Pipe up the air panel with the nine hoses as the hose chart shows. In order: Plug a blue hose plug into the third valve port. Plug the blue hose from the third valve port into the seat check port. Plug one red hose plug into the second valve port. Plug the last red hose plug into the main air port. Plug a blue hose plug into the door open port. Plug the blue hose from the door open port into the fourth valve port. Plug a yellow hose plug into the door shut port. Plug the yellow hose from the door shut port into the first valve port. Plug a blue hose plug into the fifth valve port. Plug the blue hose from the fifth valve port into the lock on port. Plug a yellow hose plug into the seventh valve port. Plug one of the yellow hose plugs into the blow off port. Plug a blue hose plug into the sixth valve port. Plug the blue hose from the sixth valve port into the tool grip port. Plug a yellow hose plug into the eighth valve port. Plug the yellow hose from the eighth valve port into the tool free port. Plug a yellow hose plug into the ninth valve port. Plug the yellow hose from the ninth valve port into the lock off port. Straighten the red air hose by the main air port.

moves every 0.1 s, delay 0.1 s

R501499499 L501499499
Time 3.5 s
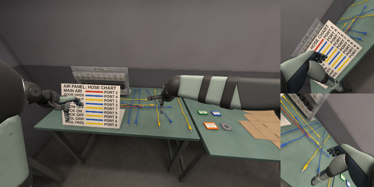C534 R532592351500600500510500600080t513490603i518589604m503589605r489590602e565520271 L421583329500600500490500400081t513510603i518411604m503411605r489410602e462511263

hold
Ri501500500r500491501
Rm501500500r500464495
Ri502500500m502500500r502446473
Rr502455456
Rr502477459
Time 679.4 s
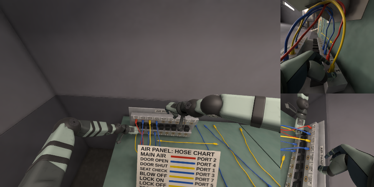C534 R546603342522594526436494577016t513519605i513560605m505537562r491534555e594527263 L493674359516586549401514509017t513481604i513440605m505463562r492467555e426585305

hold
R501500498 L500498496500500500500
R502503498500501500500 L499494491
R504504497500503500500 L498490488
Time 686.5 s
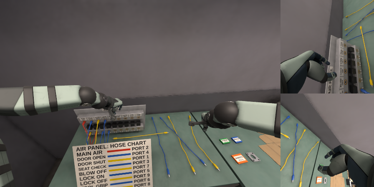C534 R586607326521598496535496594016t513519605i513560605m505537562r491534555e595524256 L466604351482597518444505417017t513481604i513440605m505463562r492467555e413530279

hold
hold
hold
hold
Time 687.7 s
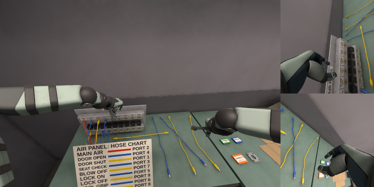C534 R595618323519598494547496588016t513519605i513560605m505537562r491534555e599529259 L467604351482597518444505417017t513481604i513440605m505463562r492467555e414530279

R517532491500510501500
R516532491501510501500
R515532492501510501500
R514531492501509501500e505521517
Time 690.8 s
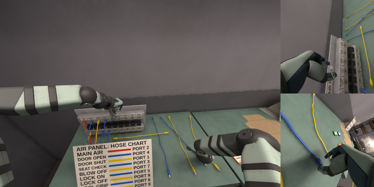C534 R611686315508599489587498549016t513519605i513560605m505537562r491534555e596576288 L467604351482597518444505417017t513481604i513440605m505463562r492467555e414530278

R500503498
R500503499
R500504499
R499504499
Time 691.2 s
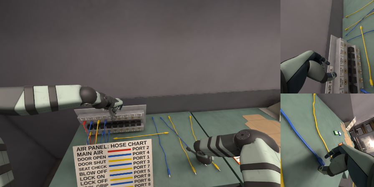C534 R611688314508599489587498549016t513519605i513560605m505537562r491534555e596577288 L467604351482597518444505417017t513481604i513440605m505463562r492467555e414530278

R499503499
R500503499
R500502499
R500501499
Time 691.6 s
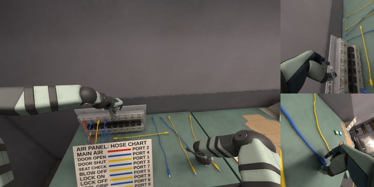C534 R611690314508599489587498549016t513519605i513560605m505537562r491534555e595579288 L467604351482597518444505417017t513481604i513440605m505463562r492467555e414530278

hold
R499500499
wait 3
R500499500t500504500i500497500
Rt500505500i500495500
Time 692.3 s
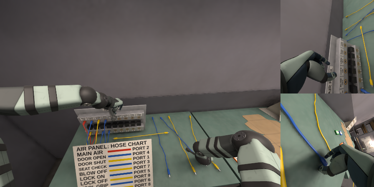C534 R611690314508599489587498549016t513519605i513560605m505537562r491534555e595580288 L467604351482597518444505417017t513481604i513440605m505463562r492467555e414530278

Rt500505500
R499499500t500505500i500495500
Rt500504500i500495500
Rt500504500i500495500
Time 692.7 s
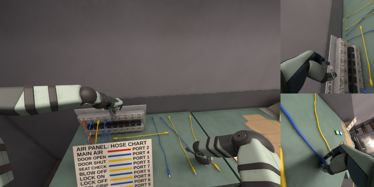C534 R611690315508599489587498549007t513526605i513554605m505537562r491534555e595579288 L467604351482597518444505417017t513481604i513440605m505463562r492467555e414530278

Rt500505500i500495500
Rt500505500i501495500
Rt500502499i500497499
Rt500506498i501493498m500500499r500500499
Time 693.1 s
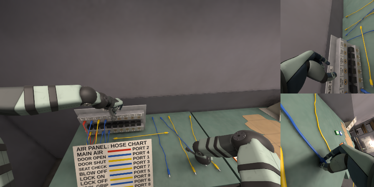C534 R611690315508599489587498549003t513528605i513551606m505537563r491534555e595579288 L467604351482597518444505417017t513481604i513440605m505463562r492467555e414530278

Rt501510496i502489496m500500497r500500497
Rt501511496i502490496
Rt501512496i502489496m500500497
Rm500500497r500500498
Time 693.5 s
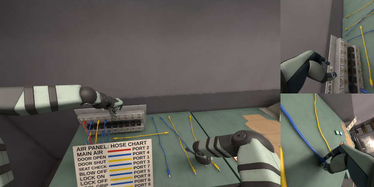C534 R611690315508599489587498549002t513529604i514550605m505537559r491534553e595579288 L467604351482597518444505417017t513481604i513440605m505463562r492467555e414530278

Rt501511497r500500498
Rm500500497r500500498
hold
Rm500500497r500500498
hold
R500499499
R500495499500499499500m500500498r500501498
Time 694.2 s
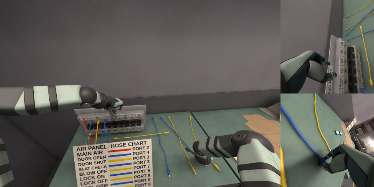C534 R611690315508599489587498549002t513529604i514550605m505537555r491534549e595579288 L467604351482597518444505417017t513481604i513440605m505463562r492467555e414530278

R500491499499498499500
R500486500499497498500
R501482500499496498500
R502480502498494497500m500501499r500501499
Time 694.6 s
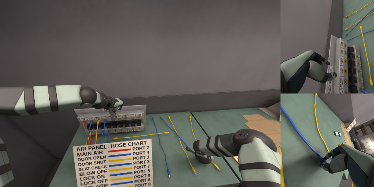C534 R611687315510599488586498551002t513529604i514550605m505537553r491535548e595577288 L467604351482597518444505417017t513481604i513440605m505463562r492467555e414530278

R504480502497493497500
R506480503497492497500
R509481504498492496500
R511483505498492496500e505488494
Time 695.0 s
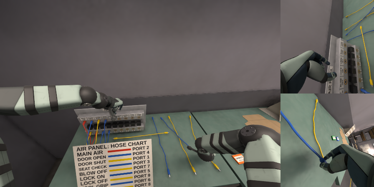C534 R613679316515598486580496560002t513529604i514550605m505538552r491536547e596570287 L467604351482597518444505417017t513481604i513440605m505463562r492467555e414530278

R513484506497492496500
R515485506497492496500
R515486506498491496500
R516488507498491497500
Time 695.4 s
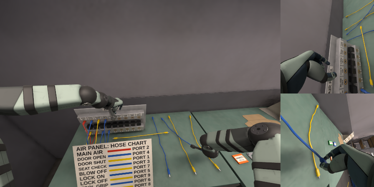C534 R619671319524596484571494570002t513529604i514550605m505538552r491536547e598563284 L467603351482597518444505417017t513481604i513440605m505463562r492467555e414530278

R516489507497492497500t502511497r500501500
R517490508497492496500
R516491508498492496500
R516490508498492496500
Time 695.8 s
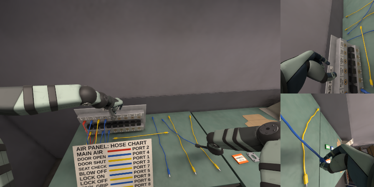C534 R626667323530594484563493578002t513529605i514550605m505538552r491536547e599560283 L467603351482597518444505417017t513481604i513440605m505463562r492467555e414530278

R517490508498492496500
R518491508498492496500
R519492509498491497500
R519493509497491497500
